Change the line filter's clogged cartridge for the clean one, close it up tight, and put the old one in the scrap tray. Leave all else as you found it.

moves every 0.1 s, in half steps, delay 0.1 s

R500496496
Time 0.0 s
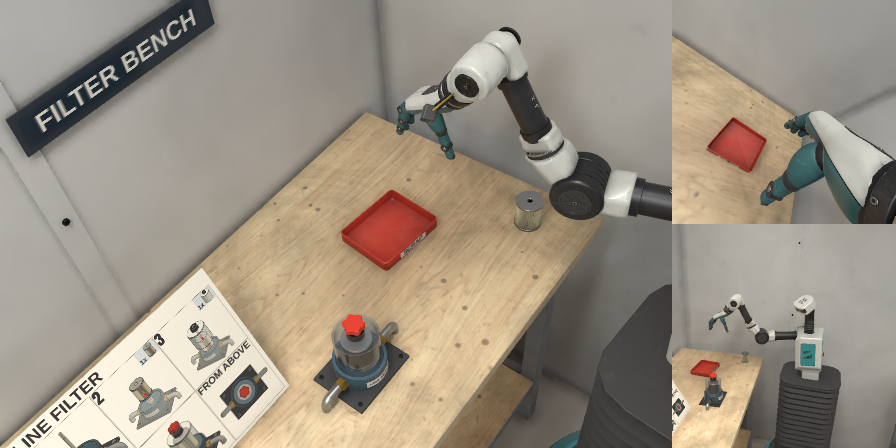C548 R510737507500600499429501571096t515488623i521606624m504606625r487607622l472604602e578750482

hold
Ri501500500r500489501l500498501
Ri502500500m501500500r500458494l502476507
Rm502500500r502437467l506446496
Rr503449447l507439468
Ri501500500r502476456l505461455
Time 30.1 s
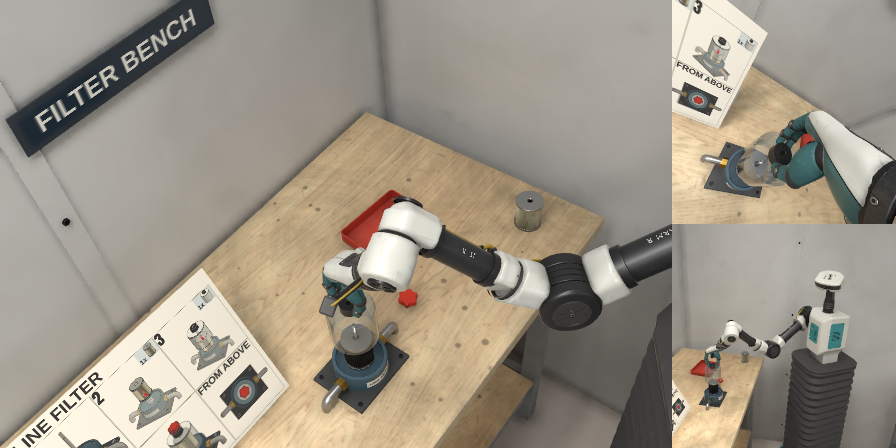C548 R470751432500600500436500577027t515526624i524567625m506568625r490541558l479540552e557743423

R472446558500506500500l500501499
R469480576500518500500
R471504586500528500500r499501499l500501499
R485516585500534500500
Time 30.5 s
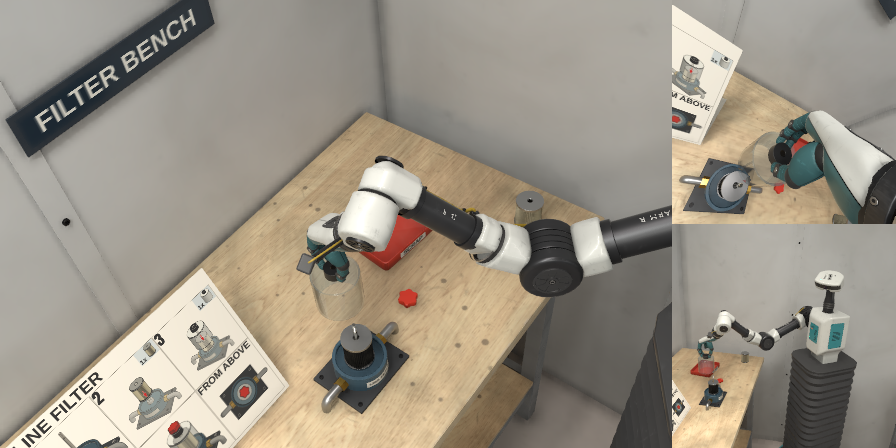C548 R464746446501600500445501583027t515526624i524567625m506568625r490542556l478541551e552732433

R497514582500536502500
R513520579500536502500
R523528580502536502500
R524554570502530500500
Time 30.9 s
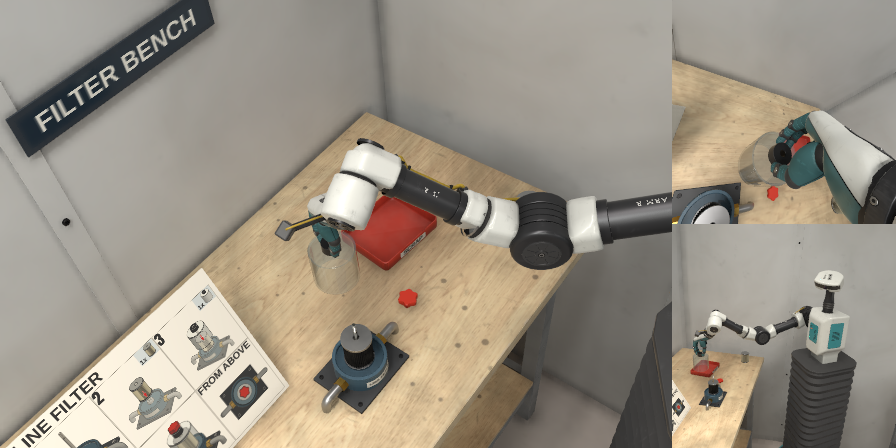C548 R465752464500600499468501595027t515526624i524567625m506568625r489542556l478542551e551729441

R517580555502522500500
R512602535500512500500
R511612521
R509604509
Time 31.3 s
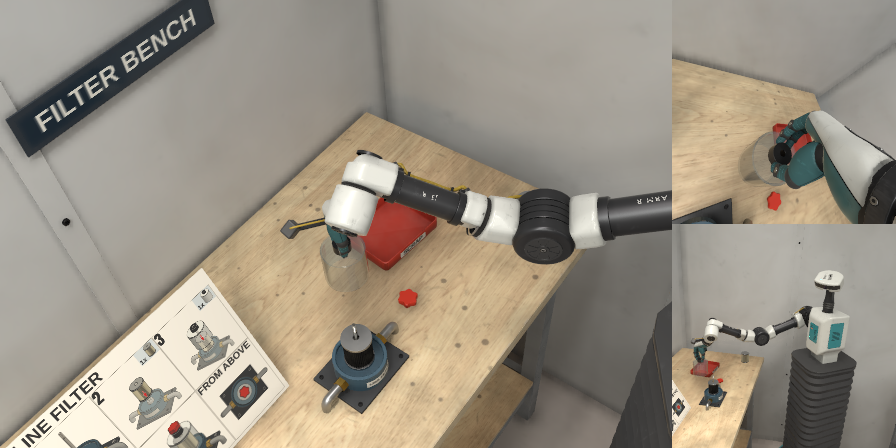C548 R467772473500600499478501598027t515526624i524567625m506568625r489542556l478542551e555735445

R506590502
R504564498
R504540496t503530489i498484495m500484494r500501500
R502518496t501513497i499493498m500493498
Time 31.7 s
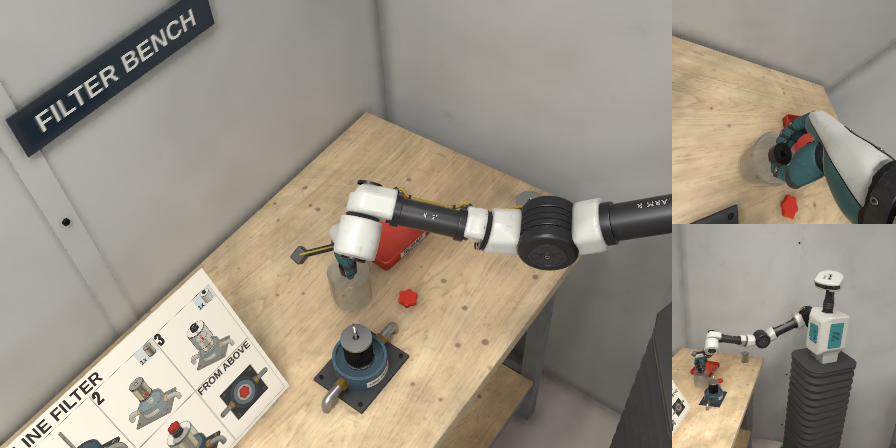C548 R468787473500600499478501598027t515526624i524567625m506568625r490542556l478542551e556738445

Rt500499500i500501500m500501500r500499500
R502498496t500497500i499503500m500503500r500499500
Rt500496500i500505500m500505500
Rt500487500i500514500m500514500r500499504l500499503
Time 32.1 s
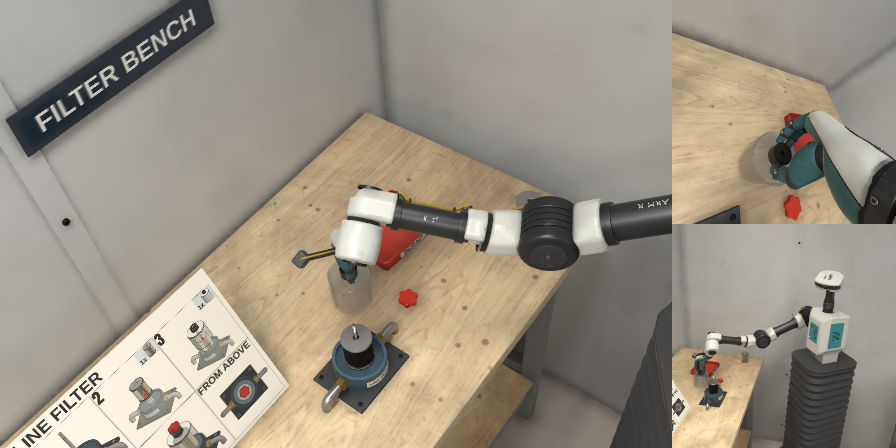C548 R468788473500600499478501597033t515522624i524570626m506571625r490542556l478542550e556738445

Rt500486500i500517500m500516500r500499503
Rt500490500i499511500m500510500r500499507l501498506
Ri499503500m500503500l501499503
Rm500499500
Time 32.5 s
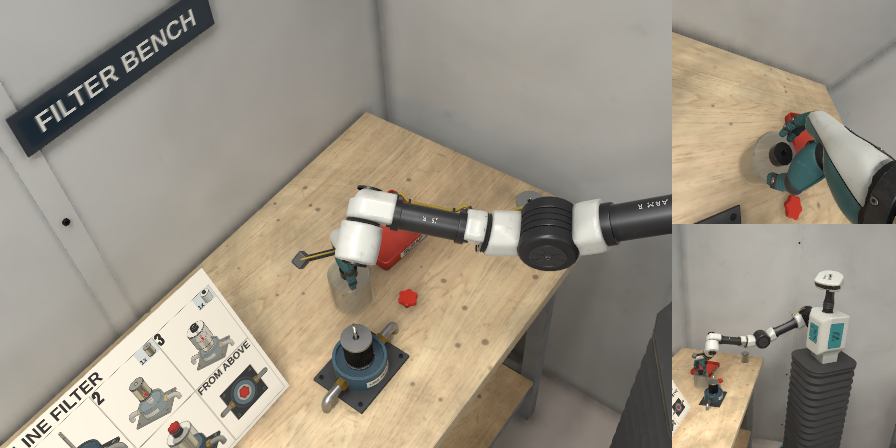C548 R468788473500600499478501597060t515510624i524585626m506585626r490540562l479540556e556738445

Rt500501500r500500502l500500502
R504496498t500501500r500500502
Rr500500502
Rl500500502
Rr500500501
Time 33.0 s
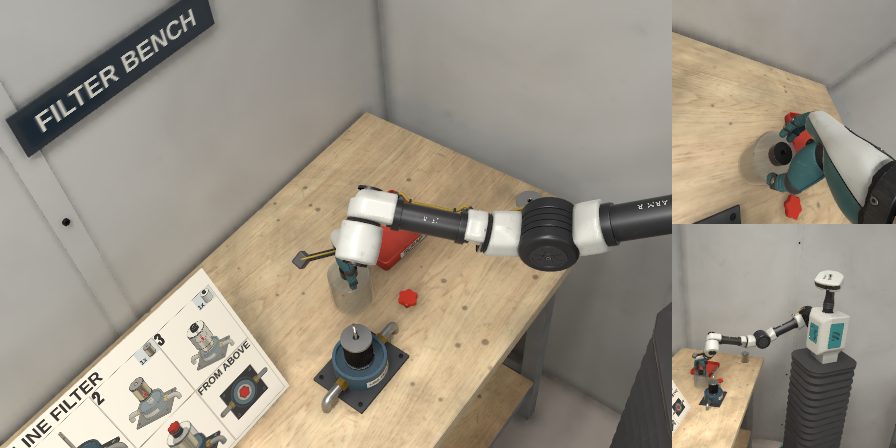C548 R468788473500600499478501597059t515510624i523584626m506584626r490540565l478540559e556738445

hold
R502488496
R502468496
R503444490t500490500i500510500m500510500
R503418480
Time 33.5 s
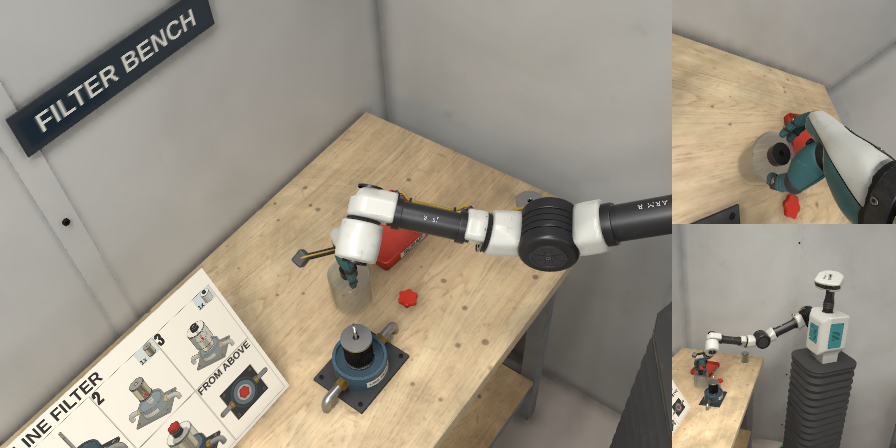C548 R468784473500600499478501597059t515510624i523584626m506584626r490540566l478540559e556738445

R504410462502498500500
R506416436502492500500
R507432414500484500500
R506452406500474500500
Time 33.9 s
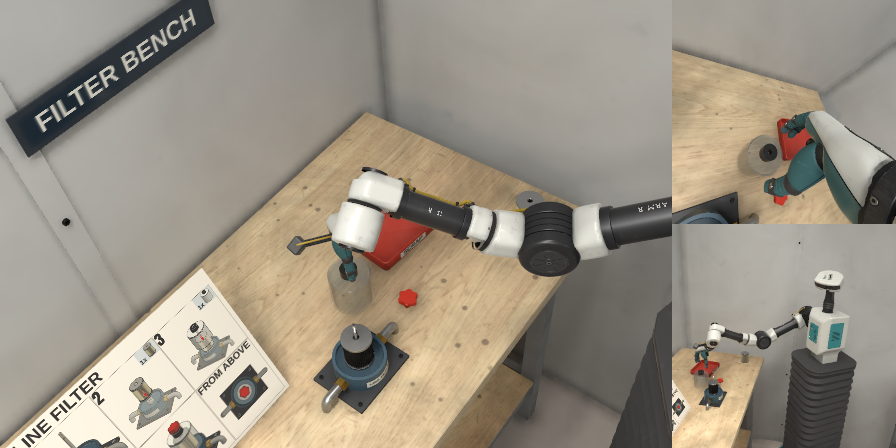C548 R468768464499600500474500597078t515500624i523594626m506594626r490540566l478540559e556740438

R506468404500468498500
R506482400500468498500
R506494398500472500500
R506512402500478500500
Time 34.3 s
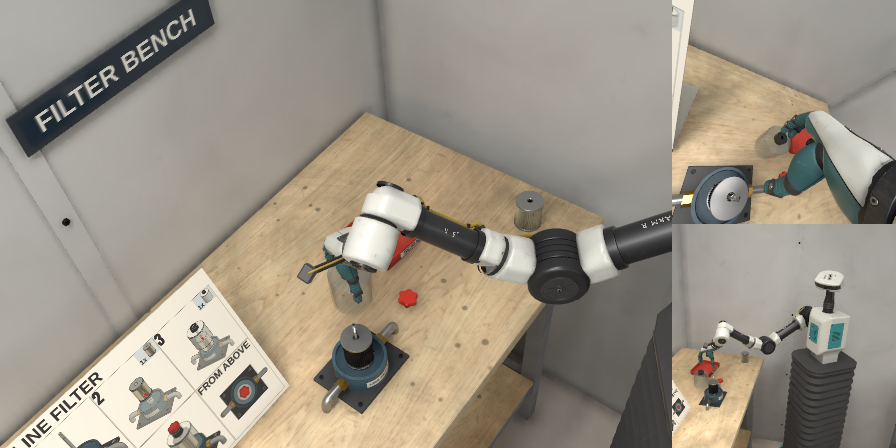C548 R470763444500600500454500589079t515500624i523594626m506594626r490540566l478540559e558745427

R507532418500484500500
R505554450
R503570480
R502578494
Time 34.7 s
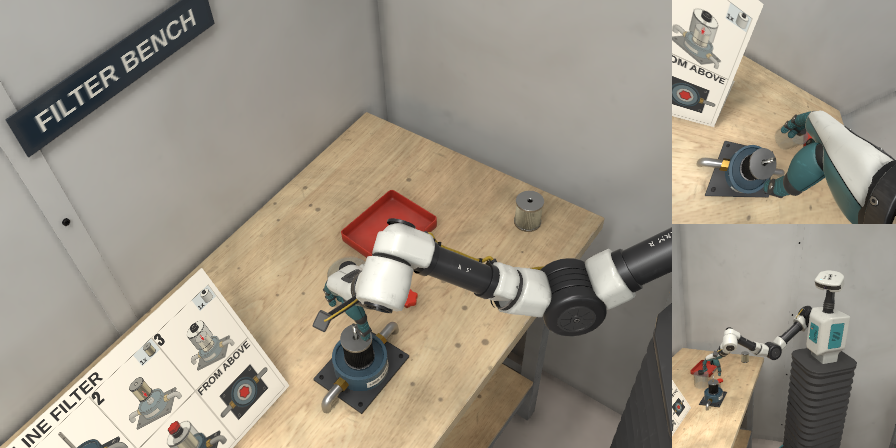C548 R471771431500600500446500584079t515500624i523594626m506594626r490540566l478540559e562750420

R502572498500498500500
R502552496
R502532494t500509500i500492500m500491500
R502516494t500512500i500490500m500488500
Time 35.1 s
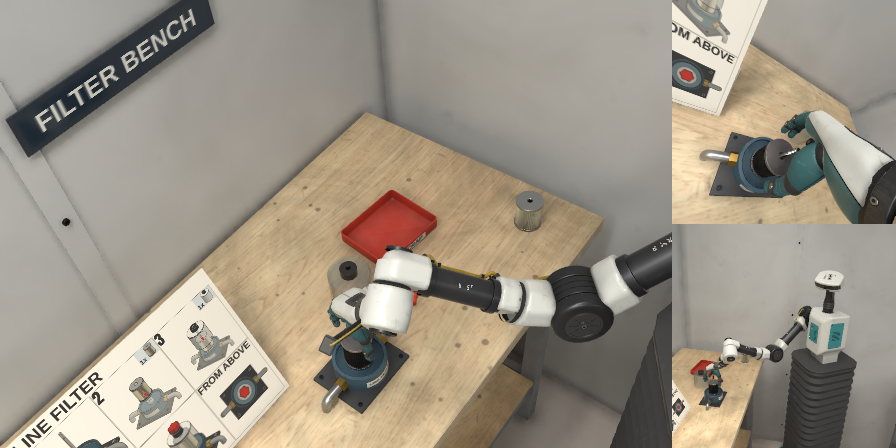C548 R471785430500600500445500584078t515500624i523593626m506594626r490540566l478540559e564754420

Rt500511500i500490500m500488500
Rt500511500i500490500m500488500
Rt500510500i500489500m500489500
Rt500509500i500490500m500499500
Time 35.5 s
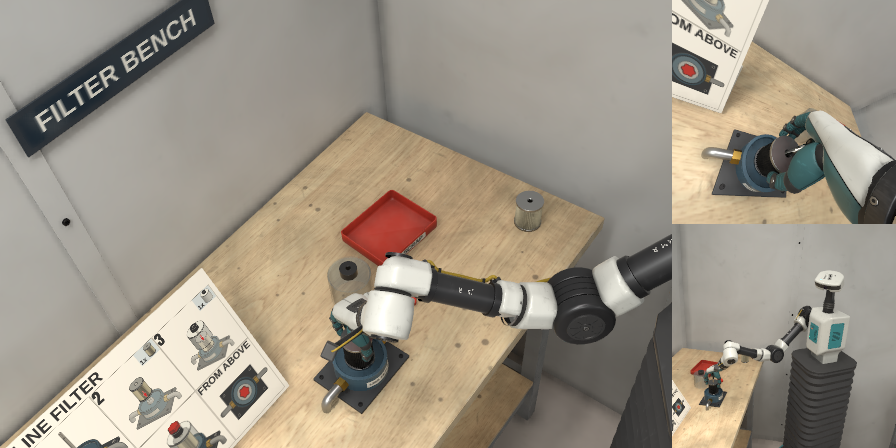C548 R471786430500600500445500584051t515513625i523580626m506580626r490540566l478540559e565754420

Rt500509499i500499499m500494498r500500499
Rt502523495i499494498m500488495r500500497l501500498
Rt503536490i498486497m500480494
R502492496r500500497l501501497
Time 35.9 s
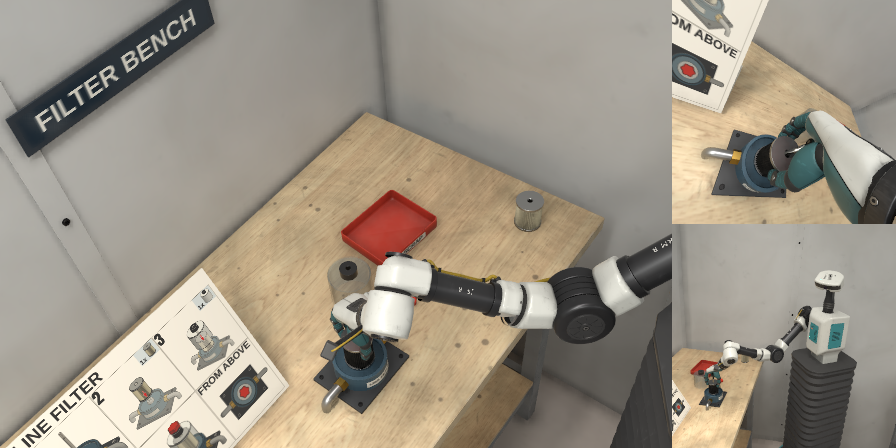C548 R471786430500600500445500584047t516516624i524577625m506579625r490540564l479540558e565754420

R502482496t502536489i499481496m499477493r500500497
R502468498l500500498
R502450500500498500500r500500497l500500498
R502436498500494500500
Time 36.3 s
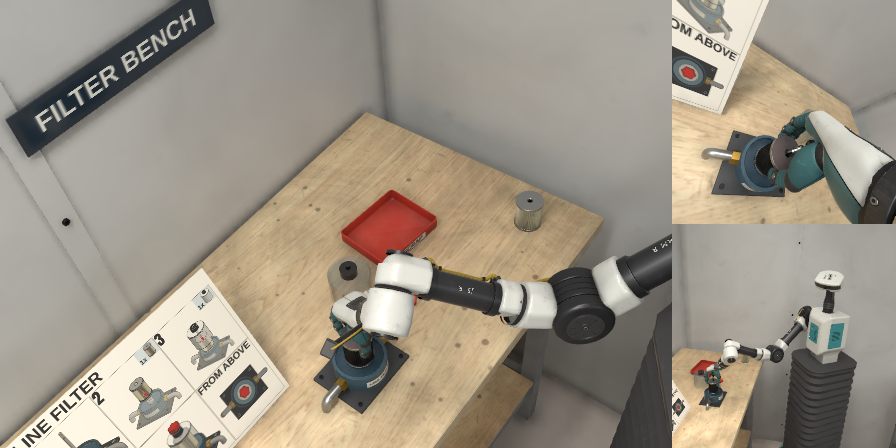C548 R471782430500600500445500584046t516516624i524576625m505579625r490540561l479540555e564753420

R502426498500492500500i497484496r500501497l500501498
R502422496500492500500
R502422496500494500500r500501497l500501498
R502424498500496500500
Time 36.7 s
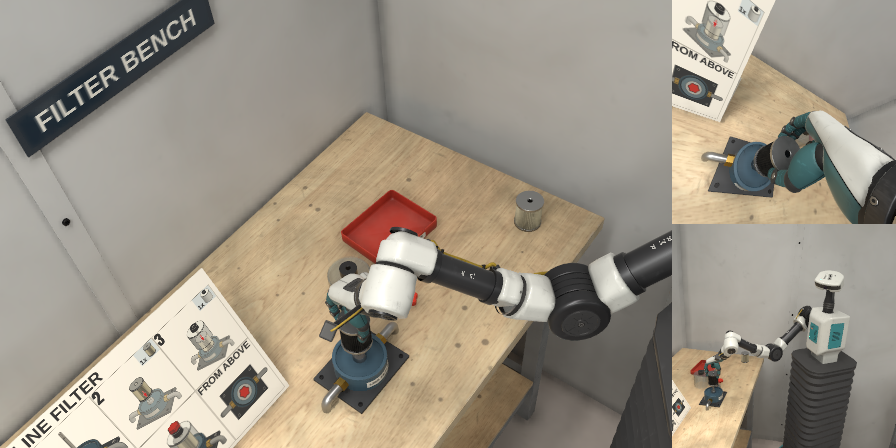C548 R471768430500600500441500581046t516516625i524576625m505578625r490541558l478541553e561749420

R504428504
R503436520500502500500t501537488r500501499l500500499
R501452548500506500500
R500468564500508500500
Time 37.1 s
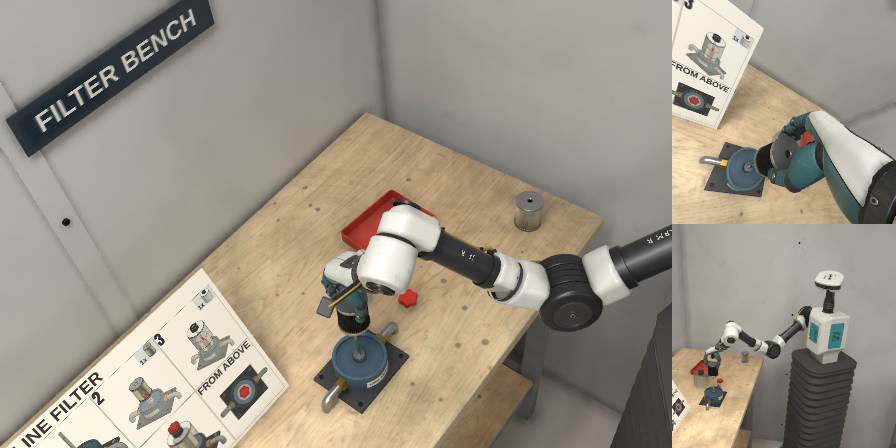C548 R471755433500600499441500581046t516516624i523576625m505578625r490542556l478542552e557744424

R502484560500508500500
R502494538500508500500
R501496516
hold
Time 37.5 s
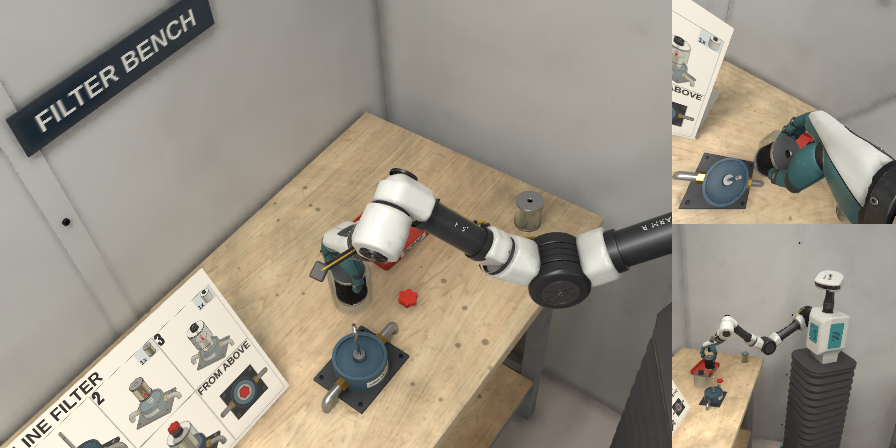C548 R471753444500600499446501584046t516516624i523576625m505578625r490542556l478541551e556742430

hold
Rt500537489m501477493r500501500
hold
hold
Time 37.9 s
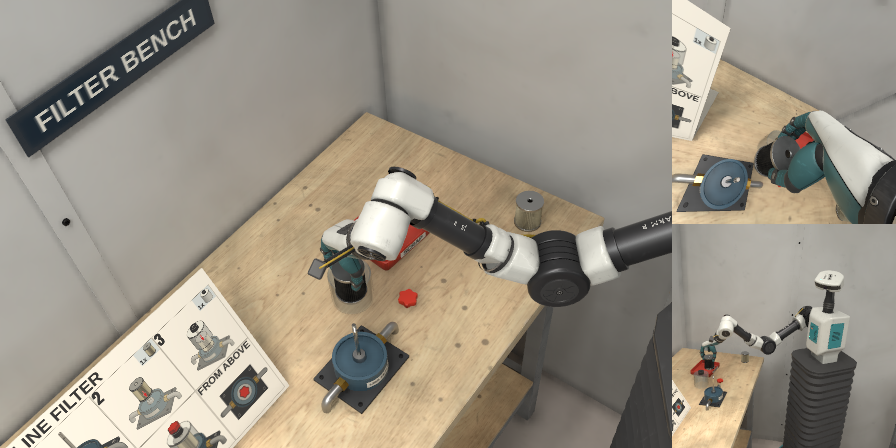C548 R470752444500600499446500584046t515516624i523576625m505578625r490543556l478541551e556742430

hold
R502498498
hold
hold
